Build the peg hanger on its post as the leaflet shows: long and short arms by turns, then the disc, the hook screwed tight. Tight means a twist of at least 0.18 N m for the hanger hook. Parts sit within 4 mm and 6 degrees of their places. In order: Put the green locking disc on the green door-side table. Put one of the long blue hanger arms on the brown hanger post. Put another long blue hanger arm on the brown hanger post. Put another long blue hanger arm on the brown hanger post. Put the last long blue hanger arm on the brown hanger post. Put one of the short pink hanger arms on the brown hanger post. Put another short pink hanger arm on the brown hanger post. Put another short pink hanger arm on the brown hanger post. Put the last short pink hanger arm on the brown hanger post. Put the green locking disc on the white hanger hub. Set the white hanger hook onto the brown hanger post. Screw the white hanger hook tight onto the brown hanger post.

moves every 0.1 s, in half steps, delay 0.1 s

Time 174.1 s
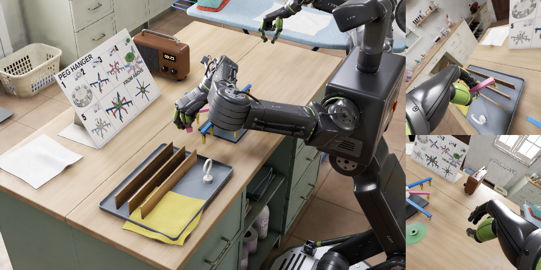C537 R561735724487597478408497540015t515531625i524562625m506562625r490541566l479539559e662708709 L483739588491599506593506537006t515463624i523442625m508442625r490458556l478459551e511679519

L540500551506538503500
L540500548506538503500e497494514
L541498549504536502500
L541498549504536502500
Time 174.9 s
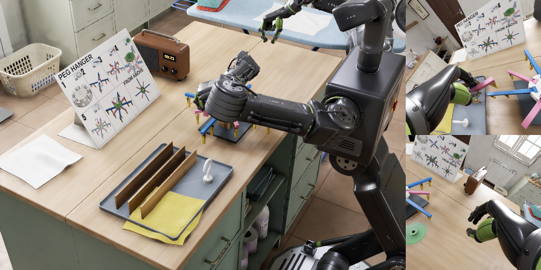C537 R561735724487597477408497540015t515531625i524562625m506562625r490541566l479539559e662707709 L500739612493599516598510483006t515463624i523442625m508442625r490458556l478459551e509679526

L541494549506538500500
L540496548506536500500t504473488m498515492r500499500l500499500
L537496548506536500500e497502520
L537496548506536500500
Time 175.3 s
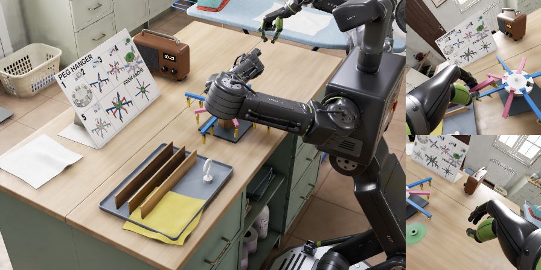C537 R561735724487597478408497540015t515531625i524562625m506562625r490541566l479539559e662708709 L509739623498598520589511456006t515463624i523442625m508442625r490458556l478459551e508679530

L537498548506536500500
L540500548507538499500
L540498545506538497500e497508523
L541498546506536497500
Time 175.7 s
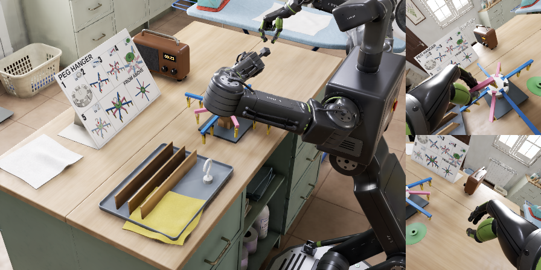C537 R561735724487597478408497540015t515531625i524562625m506562625r490541566l479539559e662708709 L517739635504597523574513434006t516463624i523442625m508442625r490457556l478458551e508681535

L540498551506536497500
L538500552506536497500
L534502550506536497500e500506538
L533514549506536497500
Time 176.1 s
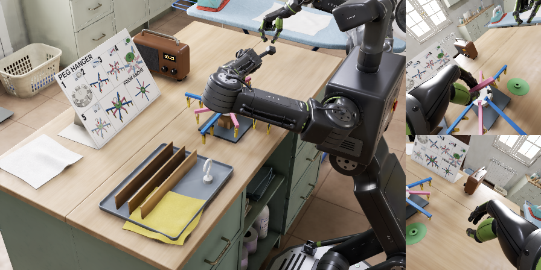C537 R561735724487597478408497540015t515531625i524562625m506562625r490541566l479539559e662708709 L526739646513596524553514416006t516463624i523442625m508442625r490457556l478458551e507682542

L533526546504532499500
L523544528503522497500
L511554506
L503552494
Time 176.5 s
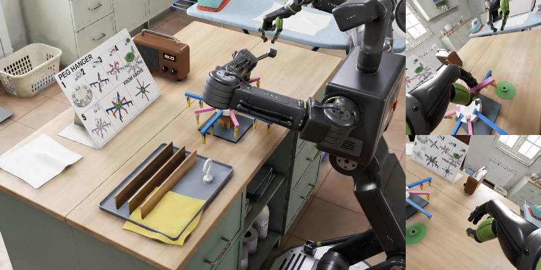C537 R561735724487597478408497540015t515531625i524562625m506562625r490541566l479539559e662708709 L533745656520595523533515407006t516463624i523442625m508442625r490457556l478458551e507687551

L502542496
L501528499501500501500e500516508
L501516499
hold
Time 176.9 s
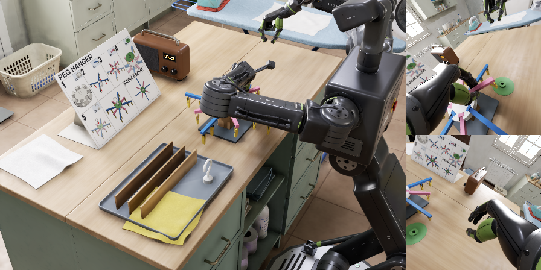C537 R561734724487597478408497540015t515531625i524562625m506562625r490541566l479539559e662708709 L533754656520595523532516407006t516463624i523442625m508442625r490457556l478458551e505694552

hold
hold
L502500496507500499500
L503502494513502496500
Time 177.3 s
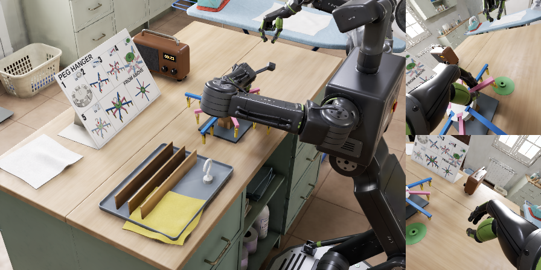C537 R561734724487597478408497540015t515531625i524562625m506562625r490541566l479539559e662708709 L533755656520595523532516407006t516463624i523442625m508442625r490457556l478458551e505694552

L503504492513504496500
L503504494511502497500
L503506497
hold
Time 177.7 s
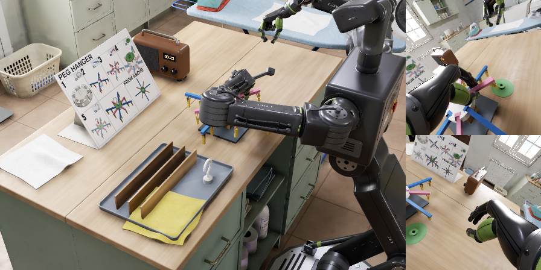C537 R561735724487597478408497540015t515531625i524562625m506562625r490541566l479539559e662708709 L534756656522592531531524408006t516463624i523442625m508442625r490457556l478458551e504700548

L501500499
hold
hold
hold
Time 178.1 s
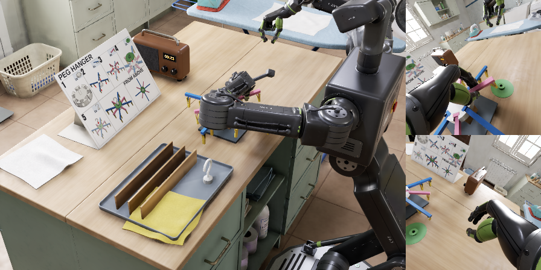C537 R561735724487597477408497540015t515531625i524562625m506562625r490541566l479539559e662708709 L534757656522592532531524408006t516463624i523442625m508442625r490457556l478458551e504702548

L502500496
L502502496500502500500
L502502496
L500500497
L500502497
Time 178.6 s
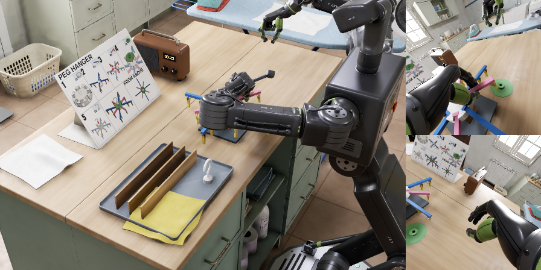C537 R561735724487597478408497540015t515531625i524562625m506562625r490541566l479539559e662708709 L534758656523592531530524408006t516463624i523442625m508442625r490457556l478458551e504702548

hold
L502500496
L502500496
L500500494
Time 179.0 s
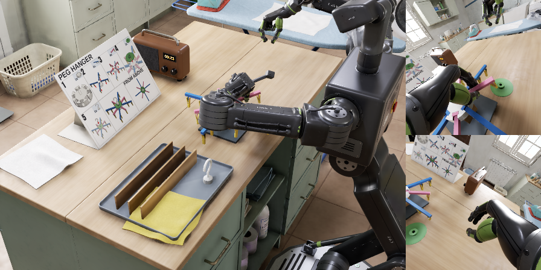C537 R561735724487597478408497540015t515531625i524562625m506562625r490541566l479539559e662708709 L534759656523592531530524408006t516463624i523442625m508442625r490457556l478458551e504702548

L500500494
L502502496499502501500
L501504499494502505500
L503504500490502510500
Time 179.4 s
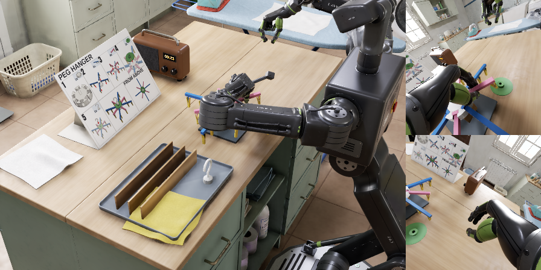C537 R561735724487597478408497540015t515531625i524562625m506562625r490541566l479539559e662708709 L534759655522593530529523407006t516463624i523442625m508442625r490457556l478458551e504702548

L504504502486502511500
L506506503483502514500
L504506502483502516500
L504506502484502515500e514466539
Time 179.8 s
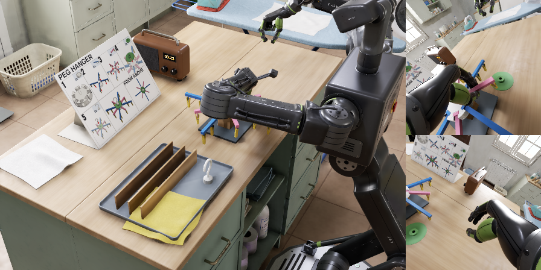C537 R561735724487597478408497540015t515531625i524562625m506562625r490541566l479539559e662708709 L534761656514597519526515405006t516463624i523442625m508442625r490457556l478458551e505697554

L503506500487500512500
L503504500490500510500
L503506497
L502504496
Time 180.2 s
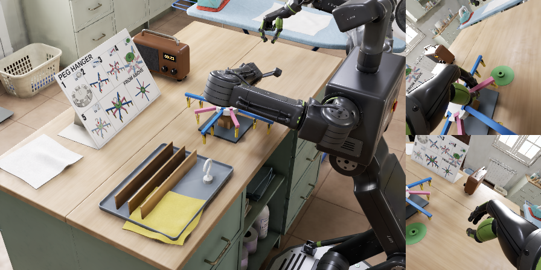C537 R561735724487597478408497540015t515531625i524562625m506562625r490541566l479539559e662708709 L534763656506599510524508403006t516463624i523442625m508442625r490457556l478458551e508691561

L503504497
L503504497
L501504499
L501502499
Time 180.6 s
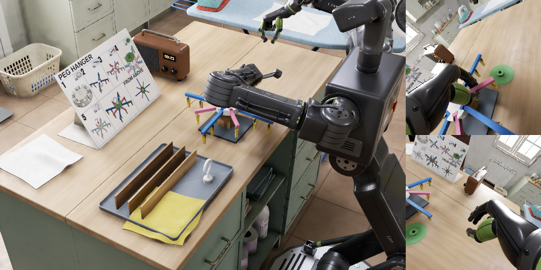C537 R561735724487597478408497540015t515531625i524562625m506562625r490541566l479539559e662708709 L534764656506599510524508403006t516463624i523442625m508442625r490457556l478458551e508692562

L501502499
L501502499
L502502496
hold
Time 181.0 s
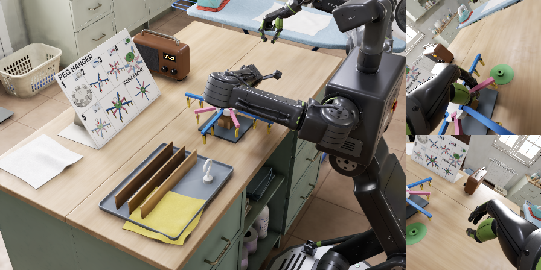C537 R561735724487597478408497540015t515531625i524562625m506562625r490541566l479539559e662708709 L534765656506599510524508403006t516463624i523442625m508443625r490457556l478458551e508693562

L500500497
hold
hold
Lt502479492i499510496m498512494
Lt501493498i500503499m499504498
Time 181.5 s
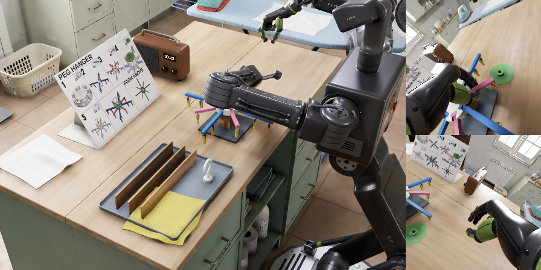C537 R561735724487597478408497540015t515531625i524562625m506562625r490541566l479539559e662708709 L534765656506599510524508403006t516463624i523442625m508442625r490457556l478458551e508693562

Lt500501500i500499500m500499500
Lt500503500i499497500m500497500
Lt500505500i500495500m501495500
Lt500506500i500494500m499494500r500500503l501502502
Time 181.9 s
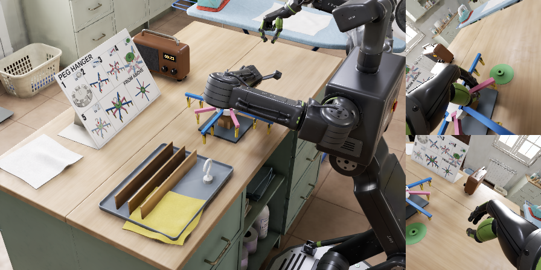C537 R561735724487597478408497540015t515531625i524562625m506562625r490541566l479539559e662708709 L534766656506599510524508403011t516466625i523440626m508440625r490457556l478458551e508693562

Lt500504500i500497500m499496500r500501504l500501503
Li500499500m498499500r500502507l500501504
Lr500501504l500501503
Lr500499503l501502504
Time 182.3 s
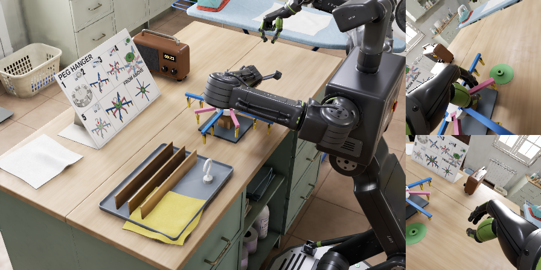C537 R561735724487597478408497540015t515531625i524562625m506562625r490541566l479539559e662708709 L534766656506599510524508403020t516471625i523436626m507436625r490459562l478459555e508693562

Lr500500502
Lr500500502l501501503
hold
Lr500501501
L503492497500500503500r500501501
L503482497
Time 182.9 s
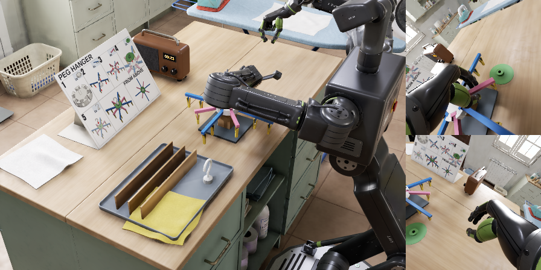C537 R561735724487597478408497540015t515531625i524562625m506562625r490541566l479539559e662708709 L534766656506599510524508403020t516471625i524436626m506436625r490459565l479462559e508693562

L503466497499500501500r500500501
L499454496496500501500e510458502
L496440487494500503500
L494432476494498503500
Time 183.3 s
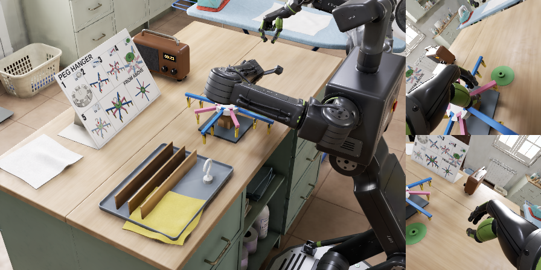C537 R561735724487597477408497540015t515531625i524562625m506562625r490541566l479539559e662708709 L535759656504600508524507403020t516471625i524436626m506436625r490460566l479461559e509688562

L486440456494498503500
L476452440497496503500e500464442
L472470430499496501500
L470484424497496500500
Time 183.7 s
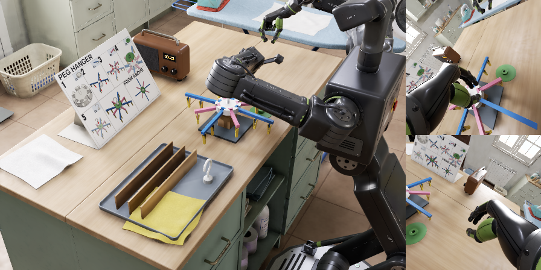C537 R562735724487597477408497540015t515531625i524562625m506562625r490541566l479539559e662708709 L531747648502600505526504404020t516471625i524436626m506436625r490460566l479461559e510678553

L470490424
L468490426497498500500i500499500m500499500e501496425
L470490427499496501500
L470488427499496501500t499501500
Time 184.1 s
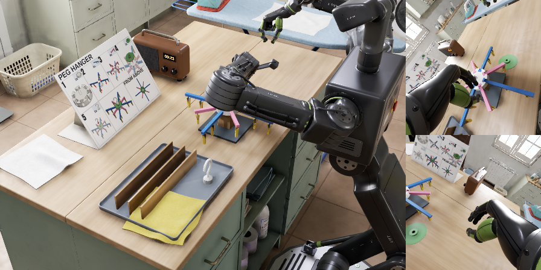C537 R561735724487597477408497540015t515531625i524562625m506562625r490541566l479539559e662708709 L524744632502600504528503404020t516471625i524436626m506436625r490460566l479461559e509677535

L468486423496496501500
L465486420
L465490420499496501500e522514416
L467494421497496500500m500499500
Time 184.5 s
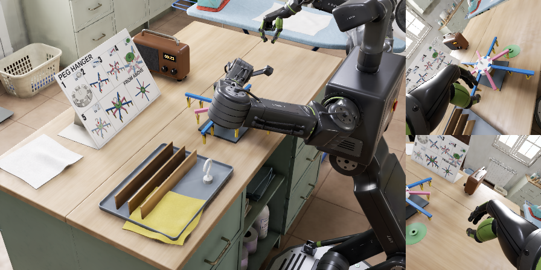C537 R561735724487597477408497540015t515531625i524562625m506562625r490541566l479539559e662708709 L517742615500600502531502405022t515472625i524435626m506435625r490460566l479461559e511679517

L471490428497496500500
L473488437
L476490448499498501500
L480492461499498501500
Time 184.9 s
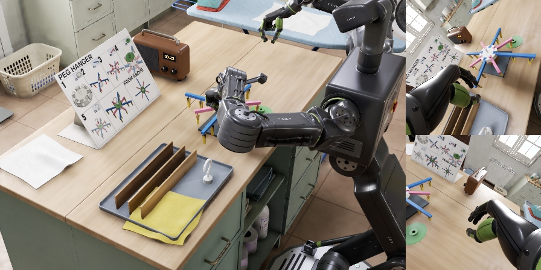C537 R561734724487597478408497540015t515531625i524562625m506562625r490541566l479539559e662708709 L511740600500600501534501406022t515472625i524435626m506434625r490460566l479461559e517684501

L488494473
L495496483
hold
L500498497
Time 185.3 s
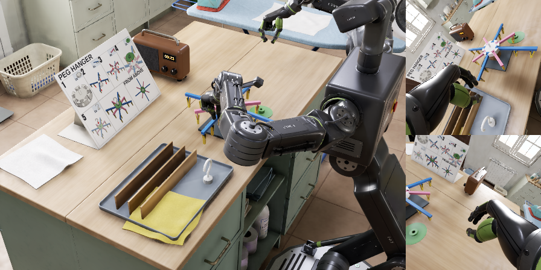C537 R561735724487597478408497540015t515531625i524562625m506562625r490541566l479539559e662708709 L507739594500600501534501406022t515472625i524435626m506434625r490460566l479461559e520687495

Le500490503
hold
hold
hold
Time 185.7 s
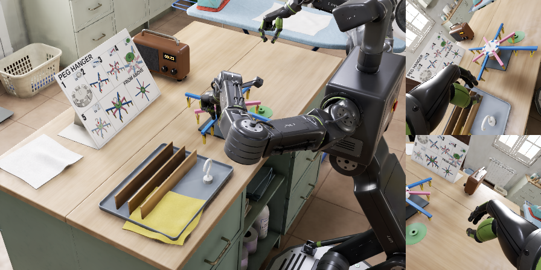C537 R561734724487597478408497540015t515531625i524562625m506562625r490541566l479539559e662708709 L507739594499600501534501406022t515472625i524435626m506434625r490460566l479461559e520686495

hold
R502500493500502500500i500501500
R503502486501506499500t500499500i500502500m500501500
R504506475504512499500
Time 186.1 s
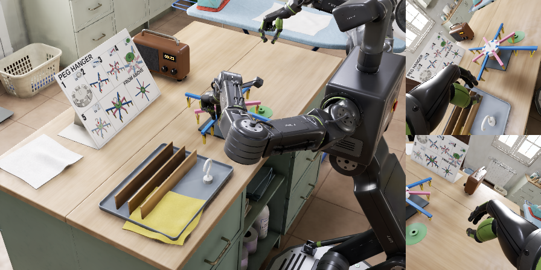C537 R561735723487597478409497541016t515531625i524562625m506562625r490541566l479539559e662708709 L507739594500600501534501406022t515472625i524435626m506434625r490460566l479461559e520686495

R502510465506518497500t500497500i500503500m500503500
R503514453506524495500i500502500
R503518445507530493500t500497500i500503500m500503500
R503522439507532493500m500502500
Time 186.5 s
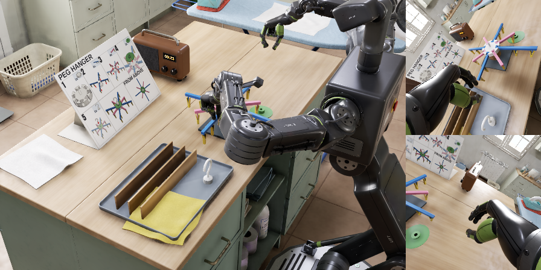C537 R562738716487598484416498554021t515529625i524565625m506565625r490541566l479539559e664707708 L507739594500600501534501406022t515472625i524435626m506434625r490460566l479461559e520686495

R505522438507532493500t500497500i500503500m500503500
R503522439506530492500
R500524439506532492500t500496500i500503500m500503500
R500526436504532493500
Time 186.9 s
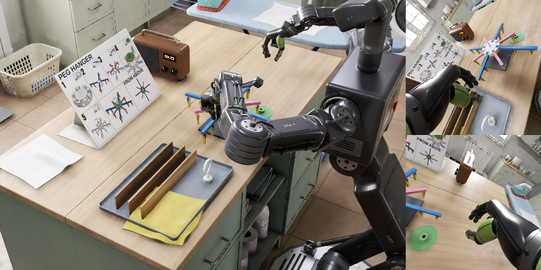C537 R563743705489599491429499570026t515526625i524568625m506568625r490541566l479539559e660708710 L507739594500600501534501406022t515472625i524435626m506434625r490460566l479461559e520686495

R502526435504532493500t500497500i500503500m500503500
R503528436505532490500
R505532438505530490500t500497500i500503500m500503500e406512506
R502540441502528490500
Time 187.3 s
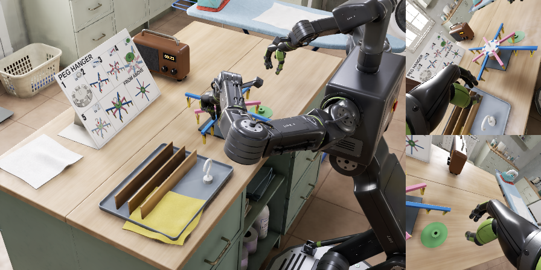C537 R563749691493600497448499585033t515523625i524571625m506571625r490541566l479539559e644712712 L507739594500600501534501406022t515472625i524435626m506434625r490460566l479461559e520686495

R499546443502526490500i500502500m500502500e408506496
R493558457502520493500e420498491
R487564474502514496500e439494491
R485564484e459504492
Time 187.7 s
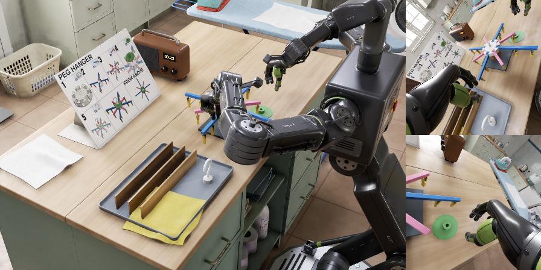C537 R562762680499600500466500594037t515521625i524574625m506573625r490541566l479539559e625713712 L507740594500600501534501406022t515472625i524435626m506434625r490460566l479461559e520686495

R482554492 L503494500
R485548495
R489538497
R493524496
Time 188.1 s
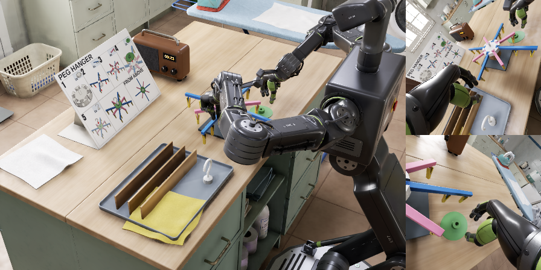C537 R559773678500600500467500595038t515521625i524574625m506573625r490541566l479539559e618716710 L507739594500600501534501406022t515472625i524435626m506434625r490460566l479461559e520686495

R496514496
hold
R501500499
hold
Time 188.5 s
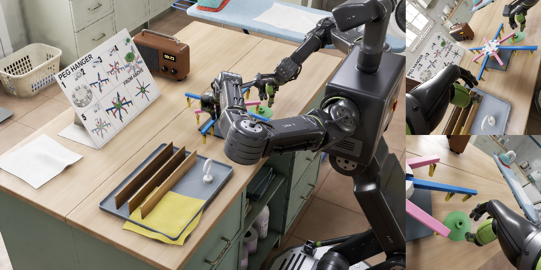C537 R557777677500600500467500595038t515521625i524574625m506573625r490541566l479539559e617718709 L507739593500600501534501406022t515472625i524435626m506434625r490460566l479461559e520686495

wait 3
R503498503
hold
hold
R503498500
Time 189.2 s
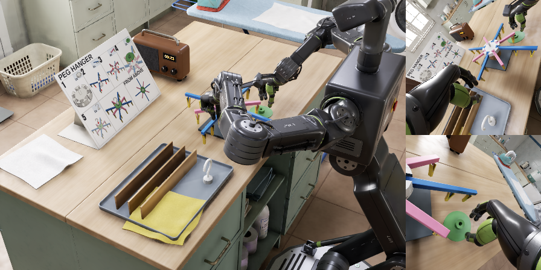C537 R557777678500600500467500594038t515521625i524574625m506573625r490541566l479539559e617718709 L507739594500600501534501406022t515472625i524435626m506434625r490460566l479461559e520686495

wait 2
R501500499500502500500
R499504496500506500500e486496497
R496508496500506500500
R493508496e483494497
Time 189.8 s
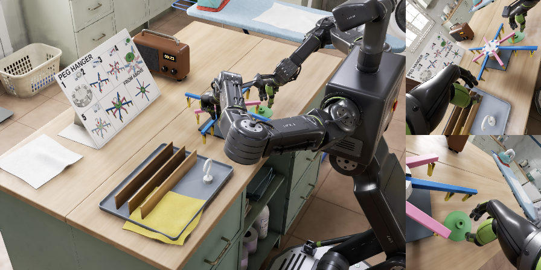C537 R557777677500600500470500595038t515521625i524574625m506573625r490541566l479539559e616718709 L507739594500600501534501406022t515472625i524435626m506434625r490460566l479461559e520686495

R494506497
R494504497
R494504497e489496497
R494506497
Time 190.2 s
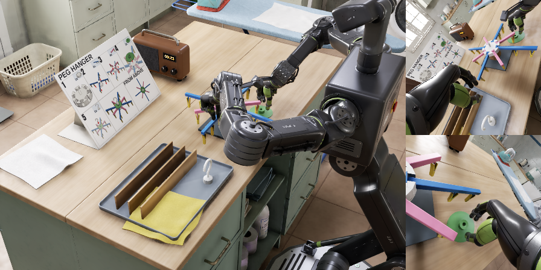C537 R555779677500600500470500596038t515521625i524574625m506573625r490541566l479539559e613717708 L507739594500600501534501406022t515472625i524435626m506434625r490460566l479461559e520686495

R494506497
R493506498
R493508498
R496508498
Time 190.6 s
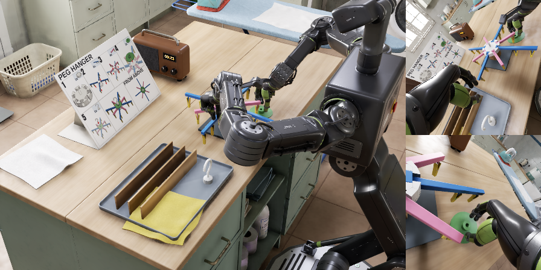C537 R553781676500600500470500596038t515521625i524574625m506573625r490541566l479539559e611717708 L507739594500600501534501406022t515472625i524435626m506434625r490460566l479461559e520687495

R497506500
R497506500
R499506499
R499506499
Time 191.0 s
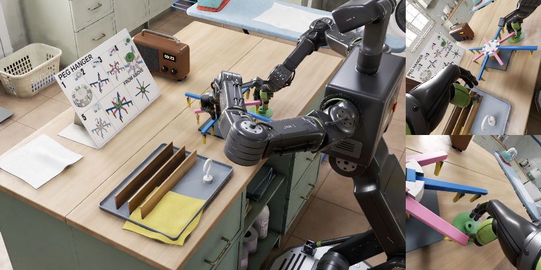C537 R552783676500600500470500596038t515521625i524574625m506573625r490541566l479539559e610718707 L507739594500600501534501406022t515472625i524435626m506434625r490460566l479461559e520687495

R500506500
R501504499
R501502499
R501502499
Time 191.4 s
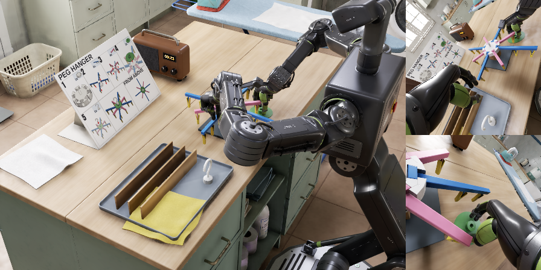C537 R552784676500600500470500595038t515521625i524574625m506573625r490541566l479539559e610719707 L507739594500600501534501406022t515472625i524435626m506434625r490460566l479461559e520687495

R503502500
R503502500
R503502500
hold
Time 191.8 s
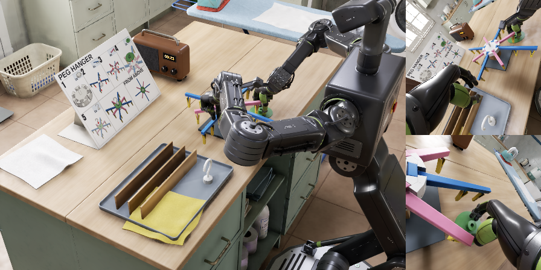C537 R552785676500600500470500595038t515521625i524574625m506573625r490541566l479539559e610719707 L507739593500600501534501406022t515472625i524435626m506434625r490460566l479461559e520687495

R501500499
hold
R503502497t501499500
hold
R503498500t501498500
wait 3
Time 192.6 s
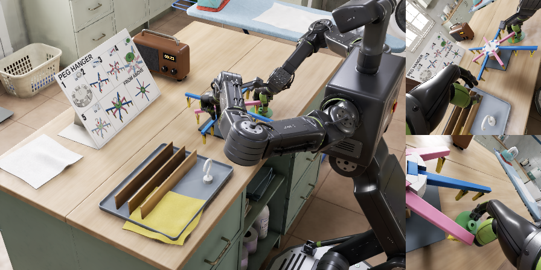C537 R552785676500600500470500595039t515520624i524574625m506573625r490541566l479539559e610720707 L507739594500600501534501406022t515472625i524435626m506434625r490460566l479461559e520687495

R501498499
Rt500501500
Rt500505500i500495500m500495500
hold
Rt500505500i500495500m500495500
Rt500504500i500495500m500495500
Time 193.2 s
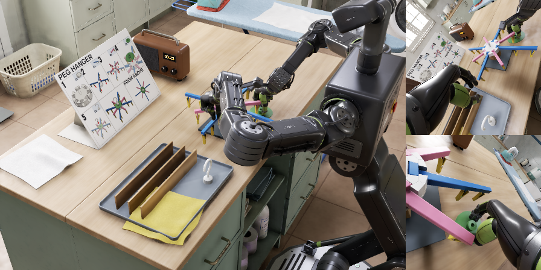C537 R552785676500600500470500595031t515524624i524569625m506569625r490541566l479539559e609720707 L507739593500600501534501406022t515472625i524435626m506434625r490460566l479461559e520687495

Rt500504500i500495500m500495500
Rt500504500i500495500m500498500
Rt500504500i500495500m500501500
Rt500499500i500495500
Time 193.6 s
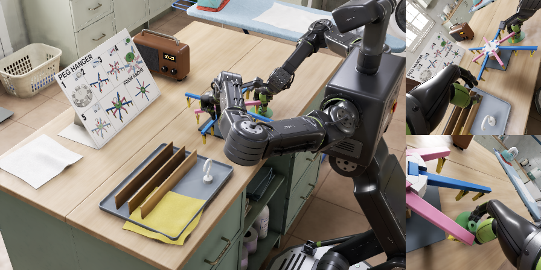C537 R552785676500600500470500595023t515527625i524564626m506566626r490541566l479539559e609720707 L507739594500600501534501406022t515472625i524435626m506434625r490460566l479461559e520687495

Rt500504499i500498499m500497499
Rt501513497i499495498m500493498r500500498l500500498
Rt501518495i499494497m500492497r500500497l501500497
Rt501515496i499494498m500494498
